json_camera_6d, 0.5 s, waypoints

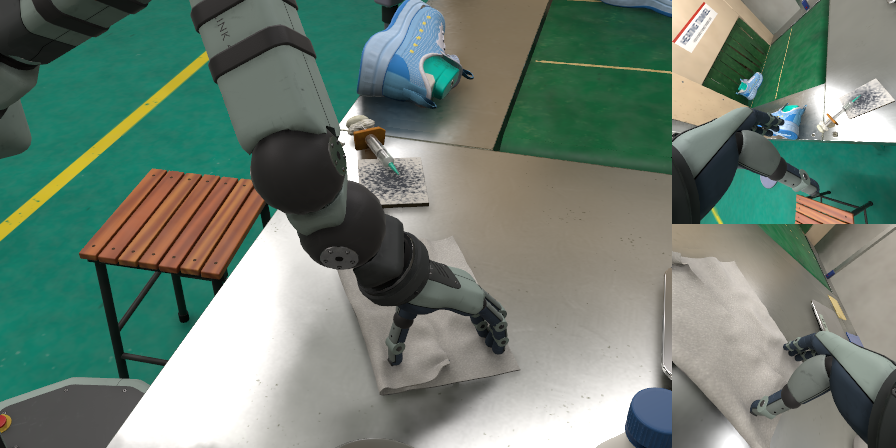R 101 115 742, 5 81 58, 95 -22 22, 81, tips 13 -7 103, 17 88 105, 3 89 105, -11 89 102. L -94 -295 946, 4 81 58, -90 28 -32, 81, tips 13 10 103, 18 -89 104, 3 -89 105, -11 -90 102. Camera 543, -5 -81 -58
{"right": {"position": [0.101, 0.115, 0.742], "rotation": [-0.310, -0.543, 0.780, 0.950, -0.218, 0.225], "gripper": 0.081, "thumb": [0.013, -0.007, 0.103], "index": [0.017, 0.088, 0.105], "middle": [0.003, 0.089, 0.105], "ring": [-0.011, 0.089, 0.102]}, "left": {"position": [-0.094, -0.295, 0.946], "rotation": [0.427, 0.512, -0.745, -0.903, 0.281, -0.324], "gripper": 0.081, "thumb": [0.013, 0.010, 0.103], "index": [0.018, -0.089, 0.104], "middle": [0.003, -0.089, 0.105], "ring": [-0.011, -0.090, 0.102]}}

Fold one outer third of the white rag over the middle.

{"right": {"position": [0.099, 0.117, 0.743], "rotation": [-0.309, -0.546, 0.779, 0.950, -0.208, 0.232], "gripper": 0.080, "thumb": [0.013, -0.010, 0.103], "index": [0.017, 0.089, 0.104], "middle": [0.003, 0.091, 0.105], "ring": [-0.010, 0.090, 0.102]}, "left": {"position": [-0.094, -0.295, 0.946], "rotation": [0.427, 0.512, -0.745, -0.903, 0.282, -0.324], "gripper": 0.081, "thumb": [0.013, 0.010, 0.103], "index": [0.018, -0.089, 0.104], "middle": [0.003, -0.089, 0.105], "ring": [-0.011, -0.090, 0.102]}}
